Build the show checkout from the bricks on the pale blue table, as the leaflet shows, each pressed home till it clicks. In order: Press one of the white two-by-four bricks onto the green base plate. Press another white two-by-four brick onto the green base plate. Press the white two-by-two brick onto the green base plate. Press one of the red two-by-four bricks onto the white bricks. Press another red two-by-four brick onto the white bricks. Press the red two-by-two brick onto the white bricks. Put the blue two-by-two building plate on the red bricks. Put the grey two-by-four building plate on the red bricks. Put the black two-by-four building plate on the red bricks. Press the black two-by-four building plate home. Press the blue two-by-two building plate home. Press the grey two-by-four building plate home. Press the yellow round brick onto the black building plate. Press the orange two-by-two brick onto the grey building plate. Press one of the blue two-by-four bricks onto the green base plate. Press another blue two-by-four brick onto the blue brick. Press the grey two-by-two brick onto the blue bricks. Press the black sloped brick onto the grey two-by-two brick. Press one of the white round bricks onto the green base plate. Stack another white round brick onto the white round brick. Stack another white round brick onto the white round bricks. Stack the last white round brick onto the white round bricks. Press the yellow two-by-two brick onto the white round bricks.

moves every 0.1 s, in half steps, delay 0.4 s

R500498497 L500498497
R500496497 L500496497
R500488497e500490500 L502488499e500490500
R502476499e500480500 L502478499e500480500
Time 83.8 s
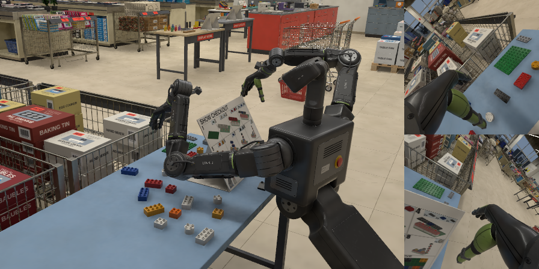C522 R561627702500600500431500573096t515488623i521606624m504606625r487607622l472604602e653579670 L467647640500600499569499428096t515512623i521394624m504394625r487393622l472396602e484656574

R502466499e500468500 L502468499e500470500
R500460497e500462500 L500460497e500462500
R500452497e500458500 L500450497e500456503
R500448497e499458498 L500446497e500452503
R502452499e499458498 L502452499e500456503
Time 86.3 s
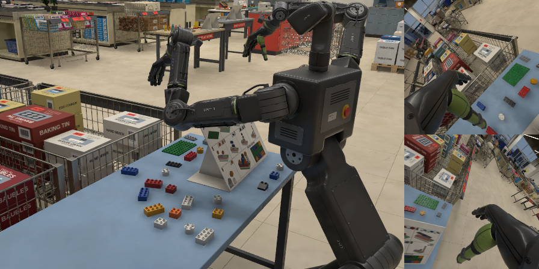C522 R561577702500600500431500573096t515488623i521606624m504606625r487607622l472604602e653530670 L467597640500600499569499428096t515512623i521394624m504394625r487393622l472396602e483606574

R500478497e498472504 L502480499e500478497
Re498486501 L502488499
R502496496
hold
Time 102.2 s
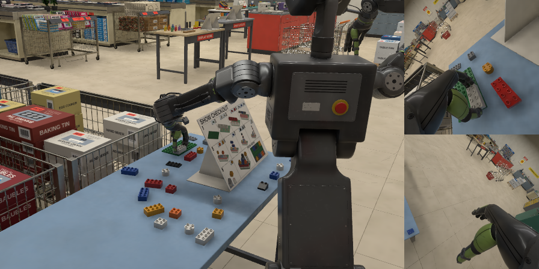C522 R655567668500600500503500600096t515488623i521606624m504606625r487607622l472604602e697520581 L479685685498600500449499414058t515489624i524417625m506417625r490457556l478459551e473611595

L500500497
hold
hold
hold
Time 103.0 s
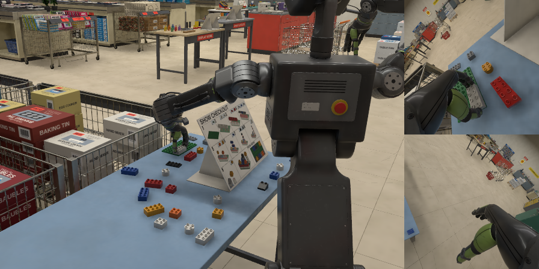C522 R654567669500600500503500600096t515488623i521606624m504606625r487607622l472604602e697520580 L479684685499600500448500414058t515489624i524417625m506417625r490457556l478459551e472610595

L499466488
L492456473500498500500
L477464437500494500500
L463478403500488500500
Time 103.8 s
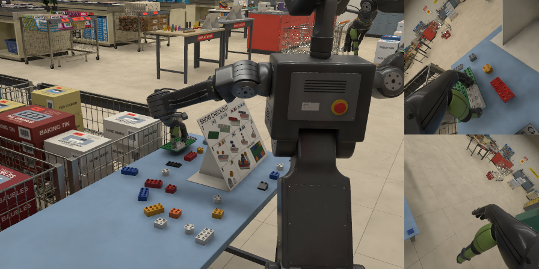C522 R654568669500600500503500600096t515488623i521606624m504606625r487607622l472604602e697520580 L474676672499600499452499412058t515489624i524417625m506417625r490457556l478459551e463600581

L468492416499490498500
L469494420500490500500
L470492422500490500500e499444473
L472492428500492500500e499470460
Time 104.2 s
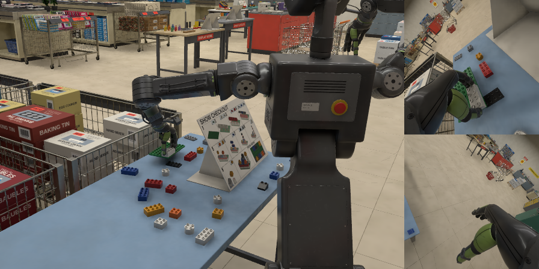C522 R654567668500600500503500600096t515488623i521606624m504606625r487607622l472604602e697520580 L466675651499600500460499408058t515489624i524417625m507417625r490457556l478459551e456581567

L478494439500492500500e500486454
L482498443e501494459
L483498452499496498500e502498460
L486496455499494498500e503496462
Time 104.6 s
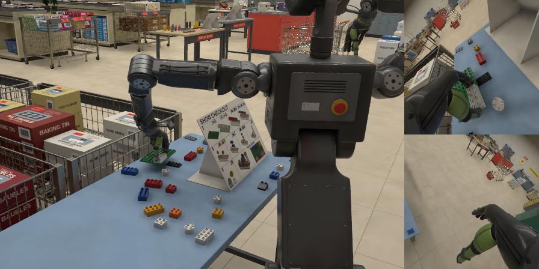C522 R654567669500600500503500600096t515488623i521606624m504606625r487607622l472604602e697519581 L459674636499600500466499406058t515489624i524417625m507417625r490457556l478459551e456569561

L483496452500494500500e505496461
L472494425500492500500e510498434
L462492398500488500500e519502404
L457492382500486500500e530510388
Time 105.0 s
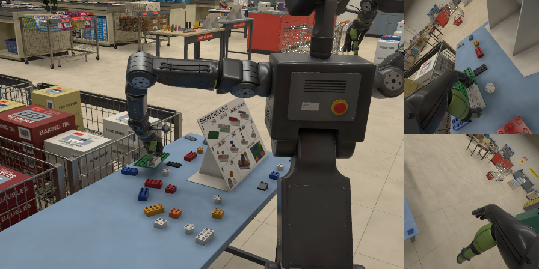C522 R654568668500600500503500600096t515488623i521606624m504606625r487607622l472604602e697520581 L454673623499600499471499404058t515489624i524417625m507417625r490457556l478459551e456568553

L455494380500486500500e538524389
L454494381500486500500e546534393
L453494384500486500500e554540397
L456496385500486500500e556538416
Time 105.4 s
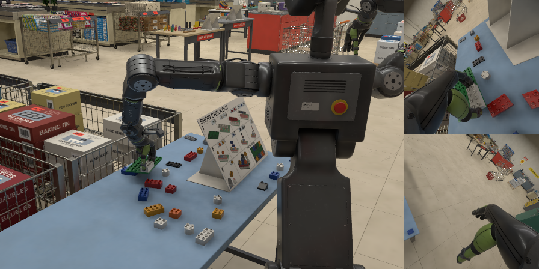C522 R654567669500600500503500600096t515488623i521606624m504606625r487607622l472604602e697519581 L448672607499600499478499402058t515489624i524417625m507417625r490457556l478459551e460569534

L456502387500486500500
L463516403498488501500
L471534424498490501500
L484544459500494500500
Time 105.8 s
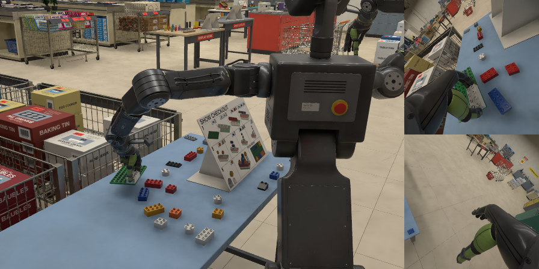C522 R654567668500600500503500600096t515488623i521606624m504606625r487607622l472604602e697520580 L438672582499600500488499401058t515489624i524417625m507417625r490457556l478459551e472577513

L496544488
L501526502
L501506502498500501500
hold
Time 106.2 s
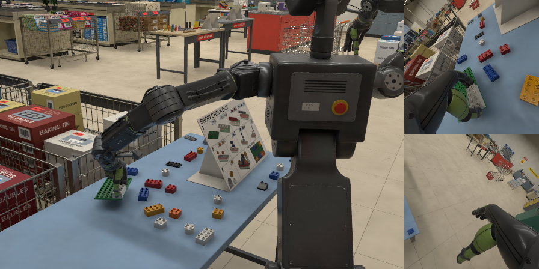C522 R654567668500600500503500600096t515488623i521606624m504606625r487607622l472604602e697520581 L431677562499600499497499400058t515489624i524417625m507417625r490457556l478459551e477585507

hold
hold
hold
L500498503
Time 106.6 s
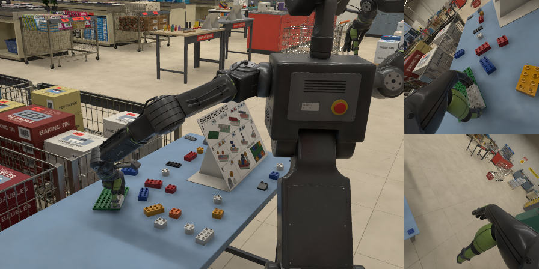C522 R654567668500600500503500600096t515488623i521606624m504606625r487607622l472604602e697520581 L430682562500600499497499400058t515489624i524417625m507417625r490457556l478459551e477588508

L501498504
hold
hold
hold
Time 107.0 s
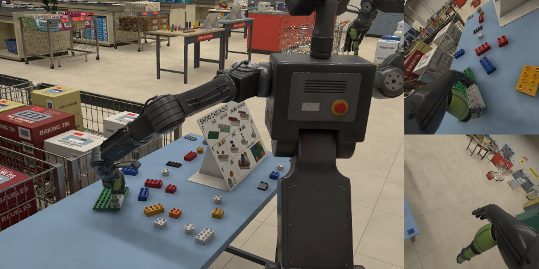C522 R654567668500600500503500600096t515488623i521606624m504606625r487607622l472604602e697520581 L430682562500600499497499400058t515489624i524417625m507417625r490457556l478459551e477588508

L503502500
L503508500501500502500
L503510500t501463491i499518498m499518495
L503508500
hold
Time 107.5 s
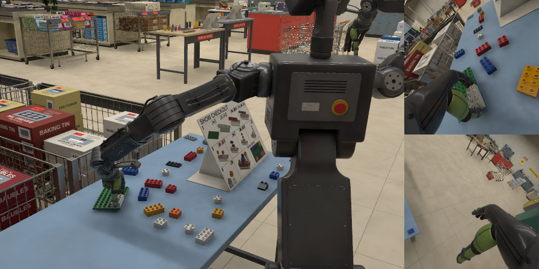C522 R654567668500600500503500600096t515488623i521606624m504606625r487607622l472604602e697519581 L430683562500600499497499400058t515489624i524417625m507417625r490457556l478459551e477588508

hold
hold
L500498500t502471495i499514499m500514497
L500496500t500490500i500505500m500505500
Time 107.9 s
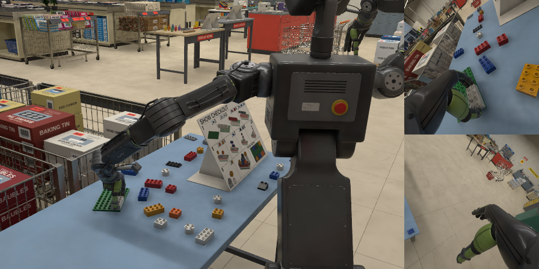C522 R654567668500600500503500600096t515488623i521606624m504606625r487607622l472604602e697519581 L430685562499600500497500400058t514489624i524417625m506417625r490457556l478459551e477590508

L500492500t500501500i500499500m500499500
L503486500t500503500i500497500m500497500
L511470501500502500500t500504500i500495500m500495500
L524454504500506500500t501513499i500487500m500487500r500501504l500501502e505454486
L559454510500526500500t501510500i500491500m500491500r500501503l501502505
L595462518500546500500t501505500i500496500m500497500r500502506l500501504
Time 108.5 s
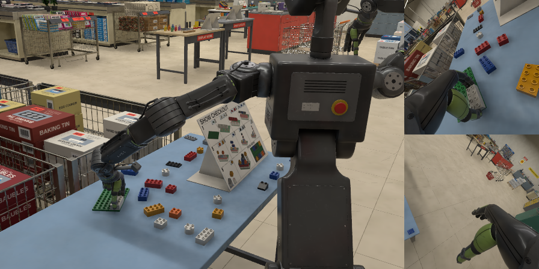C522 R654567668500600500503500600096t515488623i521606624m504606625r487607622l472604602e697520581 L430683562499600500497500400063t514492624i524415625m506414625r490457556l478459551e477589508

L613472521500554500500t500499500i500501500r500501504
L617476523499556498500l500500502e501462494
L617478523499556498500r500500502e497460502
L618476525500558497500t500499500r500500502e492466509
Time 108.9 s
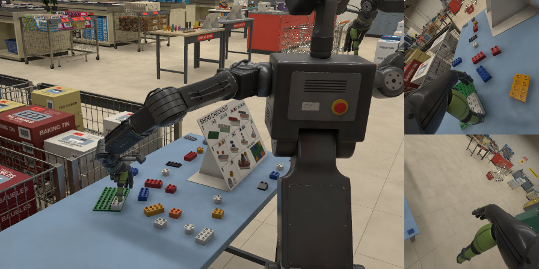C522 R654567668500600500503500600096t515488623i521606624m504606625r487607622l472604602e697519581 L442675564499600500479500402083t515503624i524405625m506405625r490459560l478460555e479580504

L620476524502558499500r500500502l500500502e488470514
L621480523500558500500r500500502
L620482524499556498500r500500502
L618484525499556498500l501500501
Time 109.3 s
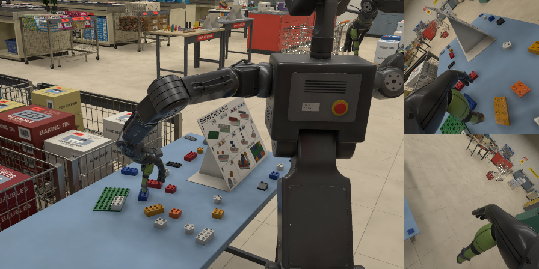C522 R654567668500600500503500600096t515488623i521606624m504606625r487607622l472604602e697519581 L470669570499600500436499423080t515500624i524406626m506406625r490459564l478460557e479572504

L608488522499552498500
L596496519500548497500l501501501
L565514513502538499500
L533530507500526500500
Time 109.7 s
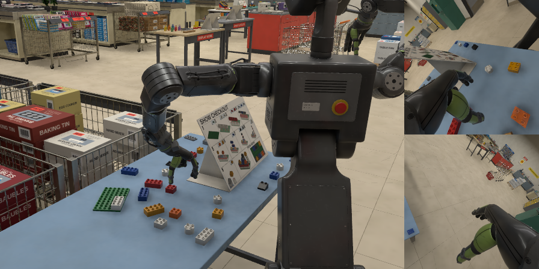C522 R654567668500600500503500600096t515488623i521606624m504606625r487607622l472604602e697519581 L493666574499600500413499451080t515500624i524406626m506406625r490460566l478460559e473566512

L512522503500514500500
hold
hold
hold
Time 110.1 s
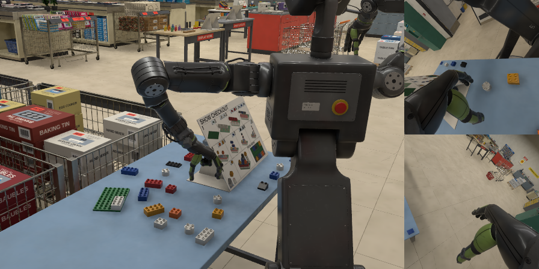C522 R654567668500600500503500600096t515488623i521606624m504606625r487607622l472604602e697519581 L508669577499600500402499478080t515500624i524406626m506406625r490460566l479461560e464567526

hold
hold
L500500500 B495503500
B486508500
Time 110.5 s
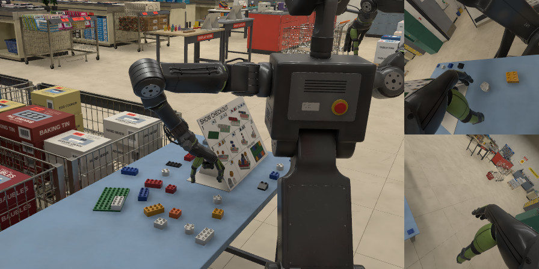C522 R654567668500600500503500600096t515488623i521606624m504606625r487607622l472604602e697519581 L508670577499600500402499480080t515500624i524406626m506406625r490460566l479461560e463568527

B476514500
B467519499
B459524499
B452528499
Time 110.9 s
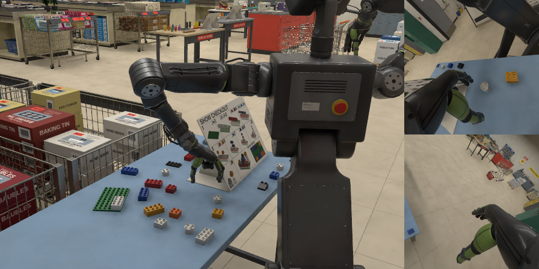C522 R654568667499600499503501600096t515488623i521606624m504606625r487607622l472604602e696519578 L507670576499600500402499480080t515500624i524406626m506406625r490460566l479461560e462568525

B448531499
B444533499
B442534499
B442534500
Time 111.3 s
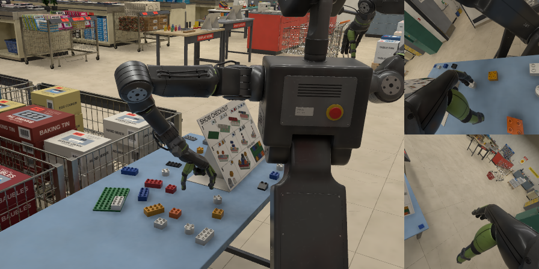C522 R643567649500600500503500600096t515488623i521606624m504606625r487607622l472604602e686519561 L497670558499600500402499480080t515500624i524406626m506406625r490460566l479461560e452568508

B445532500
B449530499
B454527499
B460523499
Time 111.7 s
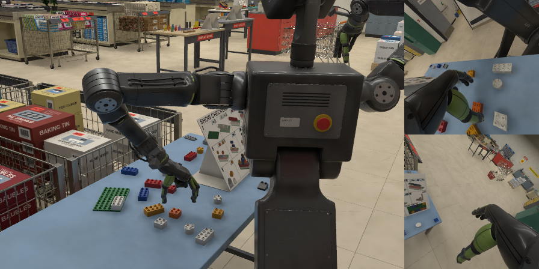C522 R626567622500600500503500600096t515488623i521606624m504606625r487607622l472604602e671519537 L479670531499600500402499481080t515500624i524406626m506406625r490460566l479461560e436568485

B469518500
B478513500
B488507500
hold
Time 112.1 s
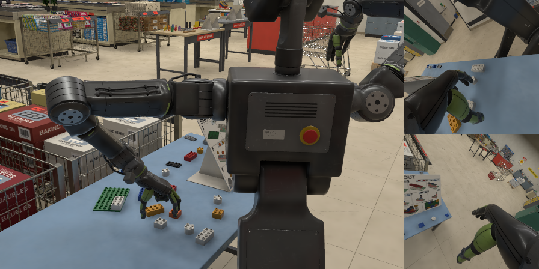C522 R616567604500600500504500600096t515488623i521606624m504606625r487607622l472604602e659520517 L469670514499600501402499481080t515500624i524406626m506406625r490460566l479461560e424568465

hold
hold
hold
hold
